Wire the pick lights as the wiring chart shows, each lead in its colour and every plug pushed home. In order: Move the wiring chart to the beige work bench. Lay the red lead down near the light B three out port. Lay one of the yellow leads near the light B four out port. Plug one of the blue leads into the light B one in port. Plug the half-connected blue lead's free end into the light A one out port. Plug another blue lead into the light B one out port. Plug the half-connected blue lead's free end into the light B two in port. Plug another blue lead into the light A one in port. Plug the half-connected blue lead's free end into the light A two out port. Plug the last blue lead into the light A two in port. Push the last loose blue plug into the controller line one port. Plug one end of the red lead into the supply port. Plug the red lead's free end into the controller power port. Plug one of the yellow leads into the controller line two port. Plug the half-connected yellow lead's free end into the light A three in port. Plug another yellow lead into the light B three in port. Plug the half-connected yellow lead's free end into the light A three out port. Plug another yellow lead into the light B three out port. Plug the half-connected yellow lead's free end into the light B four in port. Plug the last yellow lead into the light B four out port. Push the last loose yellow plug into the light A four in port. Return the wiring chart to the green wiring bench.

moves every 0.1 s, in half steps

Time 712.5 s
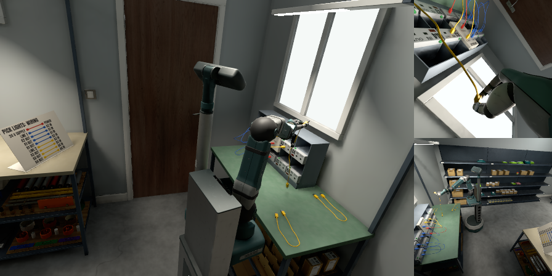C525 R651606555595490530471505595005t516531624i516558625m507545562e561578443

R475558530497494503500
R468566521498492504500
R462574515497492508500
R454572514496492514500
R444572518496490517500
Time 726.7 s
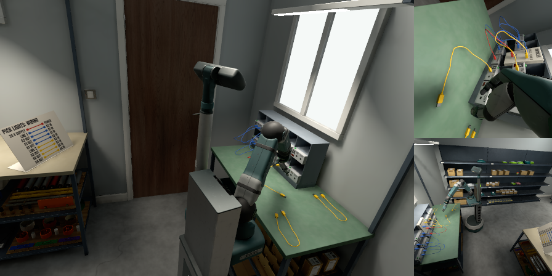C525 R644689552546588489500512599021t515522625i515572626m507543574e579589469

R513526481520556535500
R514528482522558534500
R514530482523560535500
R514532480522560534500
R515536481521554530500
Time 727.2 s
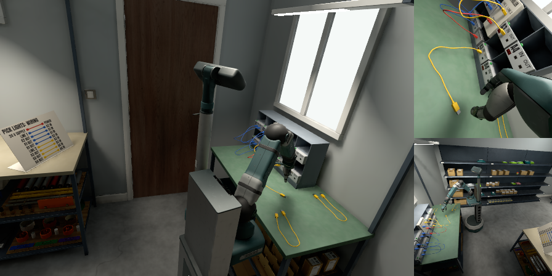C525 R646696548513599492547501588021t515522625i515572626m507543574e584592470

R516542485517546525500
R517552493513534518500
R519558497508520509500
R517556498504510504500
R513546499501504501500
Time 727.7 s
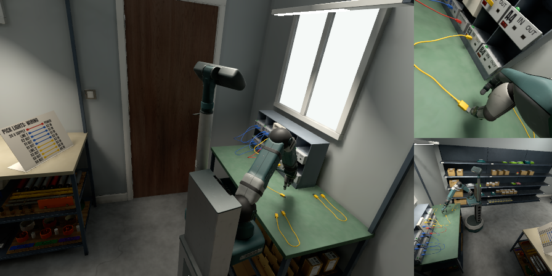C525 R650712547497600501570502572021t515522625i515572626m507543574e591598474

R508530501
R503516500
hold
R500502500
hold
hold
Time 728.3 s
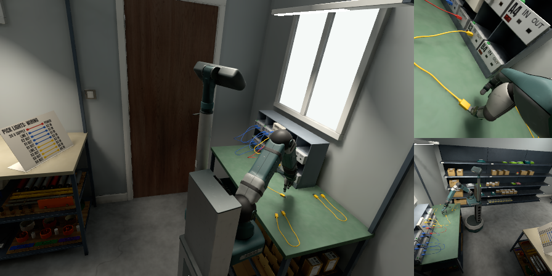C525 R651715547497600501570501572021t515522625i515572626m507543574e593601476

R497512500
R494526502501498499500
R491538505502496496500
R490544504
R491538502501498499500
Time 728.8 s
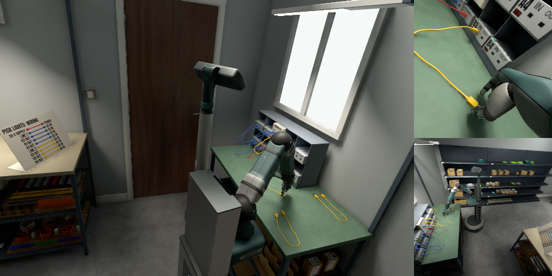C525 R649724548499600502568500573021t515522625i515572626m507543574e594604479

R494530502
R496522501
R499514501
R500506500
R500502500
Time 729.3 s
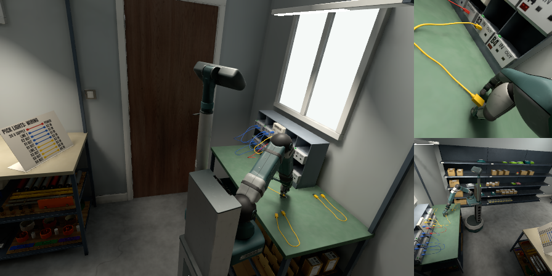C525 R648728548499600502568499573021t515522624i515572626m507543574e596607481

Rt500506500i500494500
Rt500506500
Rt500506500i500494500
Rt500506500i500494500
Rt500505500i500494500
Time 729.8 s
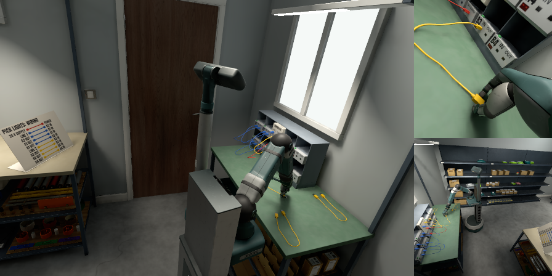C525 R648728548499600502568499573011t515528625i515564626m507543574e596607481

Rt500505500i500494500
Rt500506500i501494500
Rt500506500i501494500
Rt500502499i501497499
R500502500499496499500t500506498i501494498m500500499
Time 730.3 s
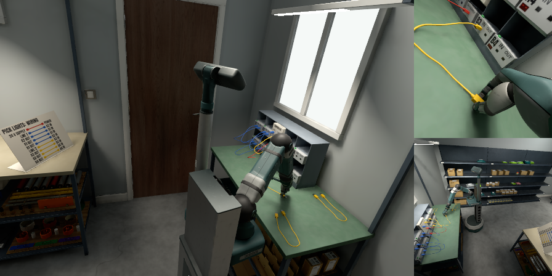C525 R648728548499600502568499573005t515531625i516559626m507543574e596607481

R497502503495486491500t500507497i501493497m500500497
R494502502490474485500
R493502504486464478500t500507498m500500497
R493502504485458474500m500500497
R491502502485456471500
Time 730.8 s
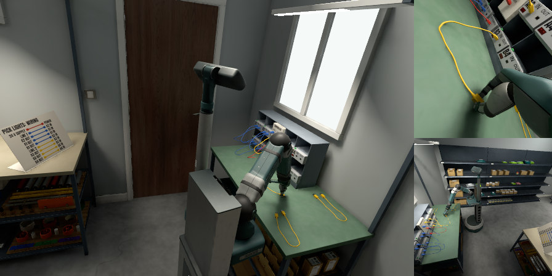C525 R647728548518598493543498590004t516532624i516559626m507543570e594607482

R493504501486454467500m500500497
R492506499488456462500
R492506499490456461500
R492506497490458458500
R492506497491460457500
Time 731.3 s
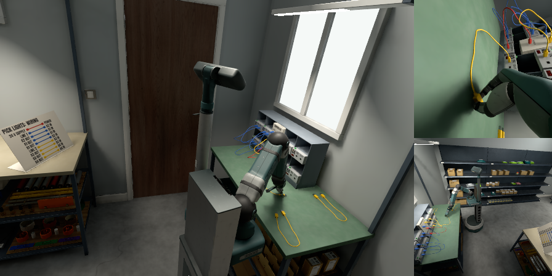C525 R647728548555584498503500600003t515533624i516558625m507543567e593607483

R493508498491462457500
R495510497490464455500
R495510497492466454500i501496499m500501499
R496512496494470454500i501495499
R496510496495476459500t501505499
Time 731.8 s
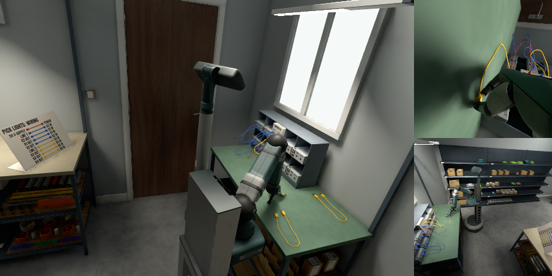C525 R646728548583554515475512596001t515534624i516556625m507544566e593610487

R496510496496482466500
R499508496497490481500
R500504497
hold
R500504497500500500500
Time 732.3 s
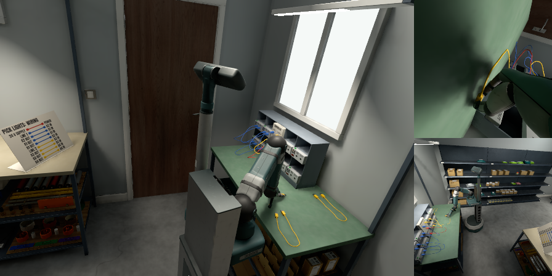C525 R646729548588544520470517594002t516534624i516557625m507544566e594613489

hold
hold
Rt500507498i501493498
Rt501513496i502488496
Rt501518494i503483493m500500498
